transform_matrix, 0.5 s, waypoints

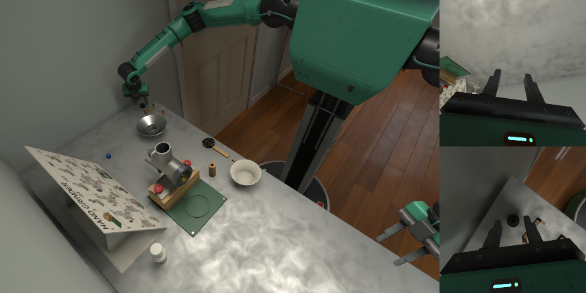R 387 -748 39, -18 -18 -97, -70 71 0, 44. L 482 353 263, 40 -22 -89, 53 85 3, 46. Base. Camera 888 151 864, -50 -39 -77, -63 77 2
right matrix: -0.685 -0.705 -0.183 0.387 -0.682 0.709 -0.178 -0.748 0.255 0.002 -0.967 0.039; gripper: 0.044
left matrix: -0.749 0.530 0.397 0.482 0.483 0.847 -0.221 0.353 -0.454 0.026 -0.891 0.263; gripper: 0.046
base: 0.000 0.000 0.000

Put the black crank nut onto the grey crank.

right matrix: -0.685 -0.706 -0.182 0.388 -0.682 0.708 -0.180 -0.747 0.256 0.000 -0.967 0.016
left matrix: -0.749 0.530 0.397 0.482 0.482 0.847 -0.222 0.353 -0.454 0.025 -0.891 0.263
